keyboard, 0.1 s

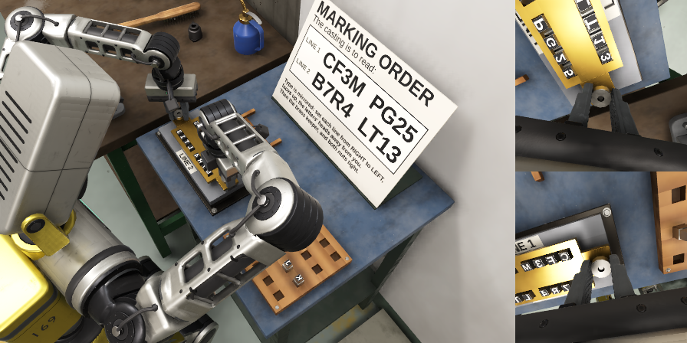R -85 859 526, 0 100 0, 51 0 -86, 24. L -211 861 710, 0 100 0, -100 0 4, 24. Base. Camera 912, -2 85 53, 100 2 0

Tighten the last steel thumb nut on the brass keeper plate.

R> e12 x24 L> d1 e12 x24
